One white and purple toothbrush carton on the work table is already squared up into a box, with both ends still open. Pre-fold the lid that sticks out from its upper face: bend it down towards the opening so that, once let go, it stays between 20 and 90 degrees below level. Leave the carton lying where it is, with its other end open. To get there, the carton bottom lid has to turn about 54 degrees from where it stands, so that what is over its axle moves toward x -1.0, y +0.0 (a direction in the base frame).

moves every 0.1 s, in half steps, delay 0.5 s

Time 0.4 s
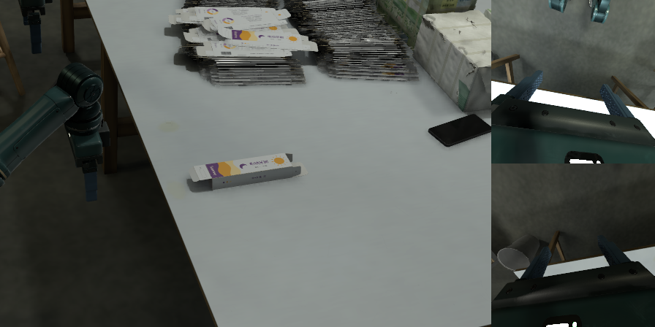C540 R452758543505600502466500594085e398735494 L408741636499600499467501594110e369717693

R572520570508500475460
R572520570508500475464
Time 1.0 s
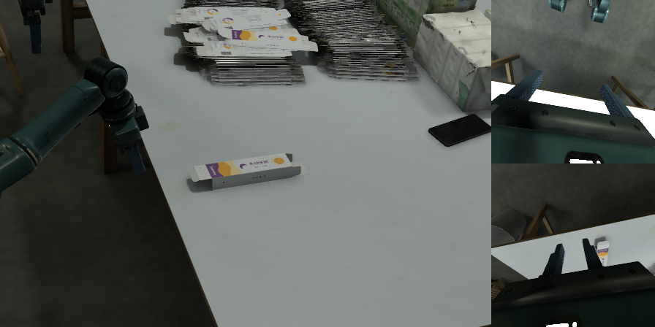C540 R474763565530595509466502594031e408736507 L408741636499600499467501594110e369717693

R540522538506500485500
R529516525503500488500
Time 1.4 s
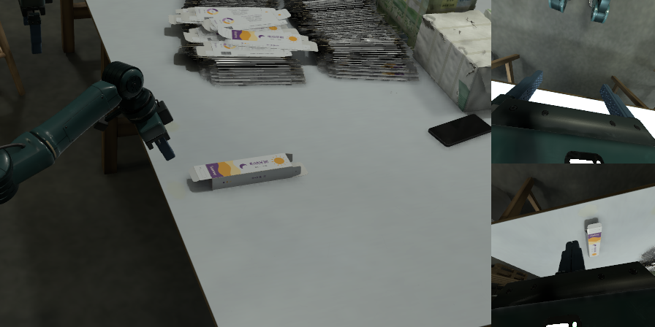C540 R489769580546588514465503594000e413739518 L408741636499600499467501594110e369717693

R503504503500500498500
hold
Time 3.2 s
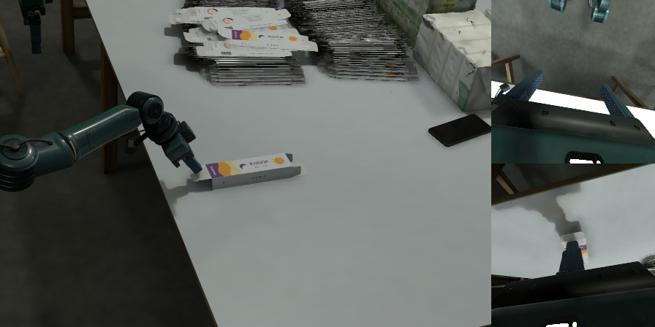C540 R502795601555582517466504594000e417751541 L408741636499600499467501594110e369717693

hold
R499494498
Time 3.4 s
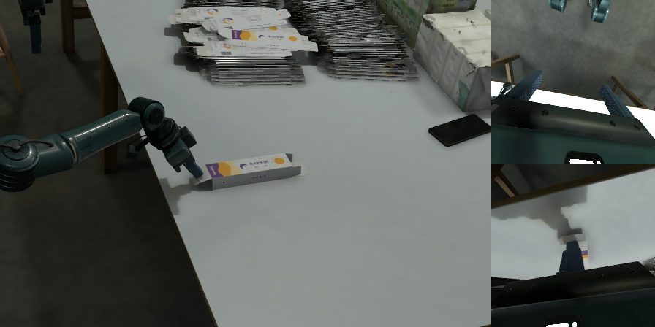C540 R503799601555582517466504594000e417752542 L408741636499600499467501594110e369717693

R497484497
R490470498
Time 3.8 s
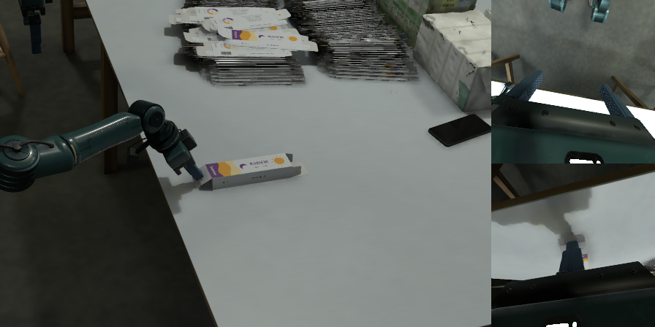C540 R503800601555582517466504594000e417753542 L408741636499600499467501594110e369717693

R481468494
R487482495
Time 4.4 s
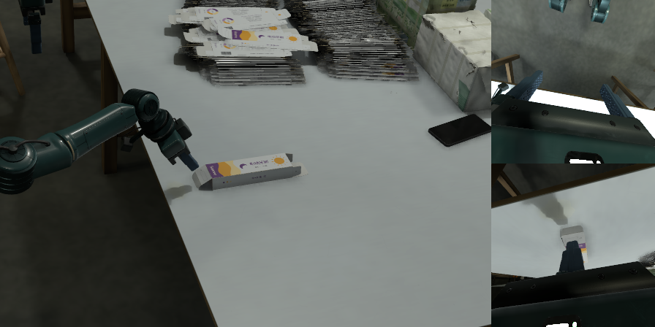C540 R499791600555582517466504594000e417750538 L408741636499600499467501594110e369717693

R492484498500500500540
R481458494500500500540
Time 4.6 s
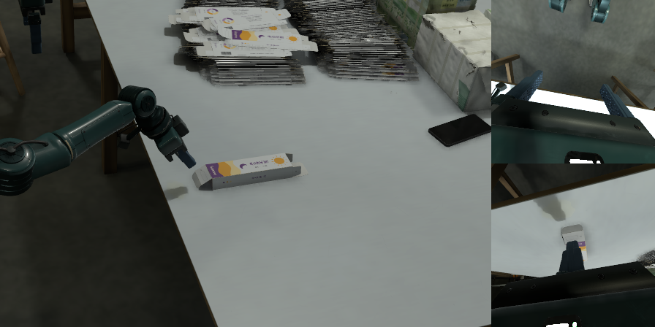C540 R498790600555582517466504594000e417749536 L408741636499600499467501594110e369717693

R468436488500500500540
R452428485500500500540
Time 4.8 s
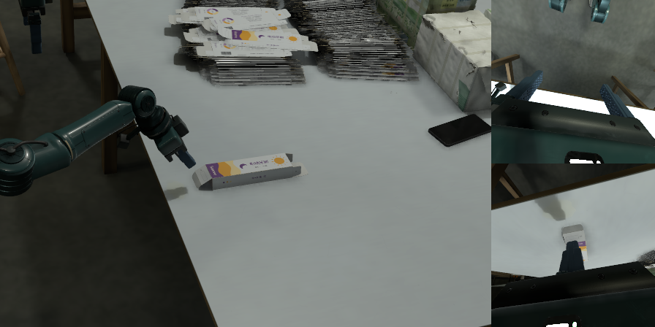C540 R498790599555582517466504594000e417749535 L408741636499600499467501594110e369717693

R442432483500500500540
R441444482500500500540
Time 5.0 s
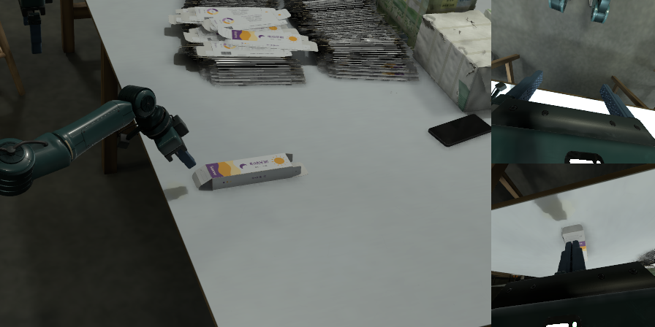C540 R498789599555582517466504594010e417748535 L408741636499600499467501594110e369717693

R448458484500500502540
R460472489500500502540
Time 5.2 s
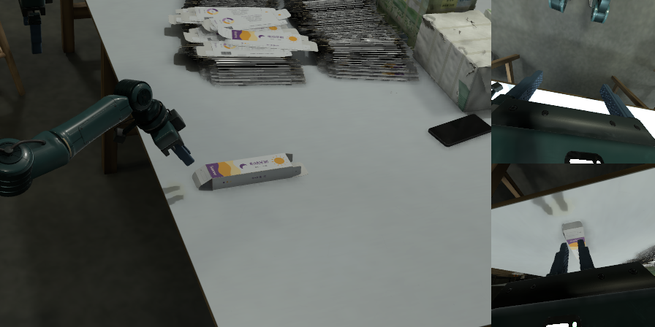C540 R495784599556581517466504594024e417747533 L408741636499600499467501594110e369717693

R475484494500500502540
R490494498500500500537
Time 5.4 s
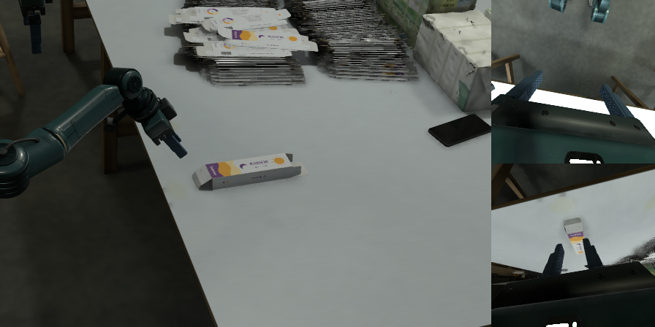C540 R488774596556581517466504594046e416743526 L408741636499600499467501594110e369717693

R498500500
hold
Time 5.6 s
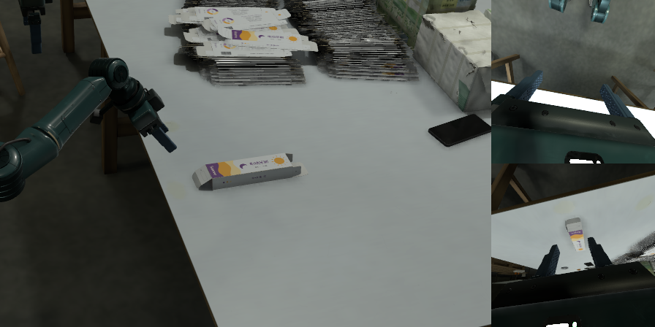C540 R482769594556581517466504594064e415741522 L408741636499600499467501594110e369717693

hold
hold
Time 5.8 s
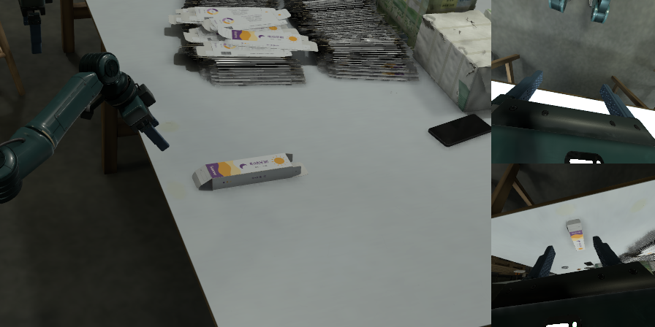C540 R479767593556581517466504594082e414741520 L408741636499600499467501594110e369717693

hold
hold
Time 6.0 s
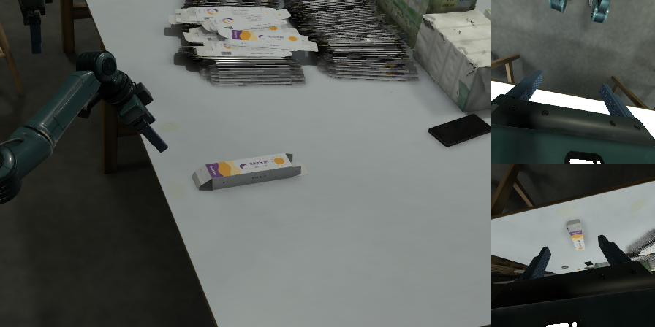C540 R479767593556581517466504594096e414741520 L408741636499600499467501594110e369717693

hold
hold
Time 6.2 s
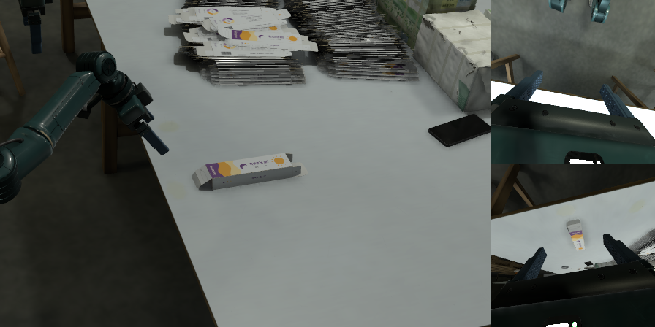C540 R479767593556581517466504594110e414741520 L408741636499600499467501594110e369717693

hold
hold
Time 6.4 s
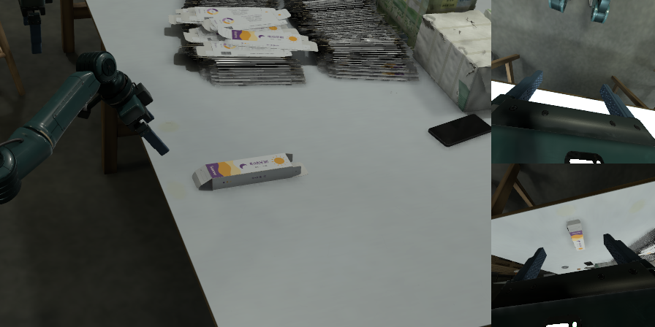C540 R479767593556581517466504594110e414741520 L408741636499600499467501594110e369717693

hold
hold
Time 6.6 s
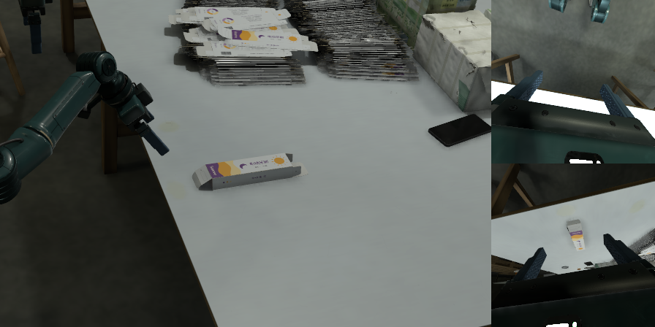C540 R479767593556581517466504594110e414741520 L408741636499600499467501594110e369717693

hold
hold
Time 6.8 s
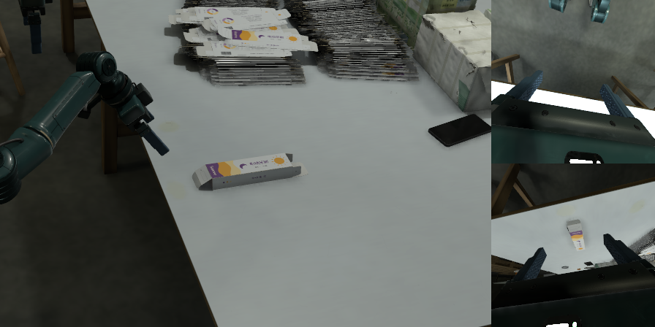C540 R479767593556581517466504594110e414741520 L408741636499600499467501594110e369717693

hold
hold
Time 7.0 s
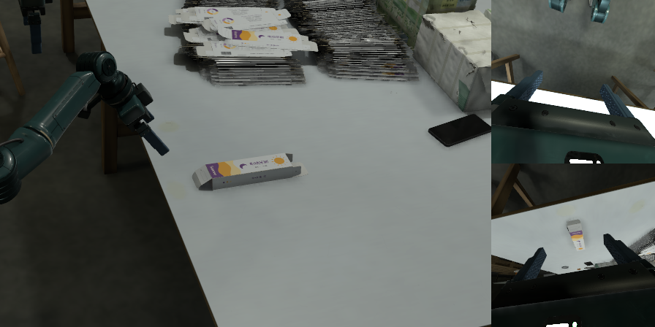C540 R479767593556581517466504594110e414741520 L408741636499600499467501594110e369717693

done
